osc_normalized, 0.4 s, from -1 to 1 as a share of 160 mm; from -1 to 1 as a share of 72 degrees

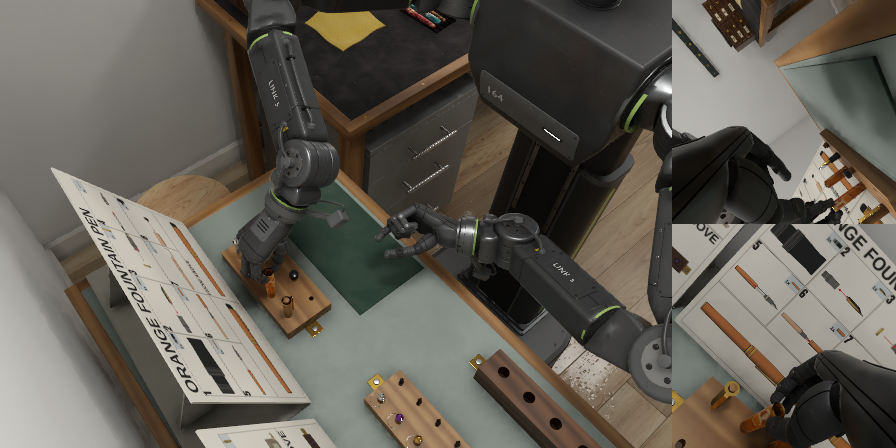R 562 -103 99, 0 0 -100, 100 1 0, 10, tips 13 28 104, 20 51 105, 5 51 105, -8 35 50, -18 34 45. L 386 -22 103, 96 -26 -14, 26 97 0, 11, tips 12 -23 104, 13 -56 105, 5 -37 62, -8 -34 55, -18 -33 50. Base. Camera 791 344 917, -37 -45 -81, -78 63 0

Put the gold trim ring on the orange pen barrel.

[0.000, 0.000, 0.000, 0.000, 0.000, 0.000, 0.58, 0.001, -0.035, 0.004, 0.001, 0.033, 0.004, 0.000, 0.029, 0.003, 0.000, 0.000, 0.000, 0.000, 0.000, 0.000, 0.000, 0.000, 0.000, 0.000, 0.000, 0.000, 0.74, 0.000, 0.000, 0.000, 0.000, 0.000, 0.000, 0.000, 0.000, 0.000, 0.000, 0.000, 0.000, 0.000, 0.000, 0.000, 0.000, 0.000, 0.000]
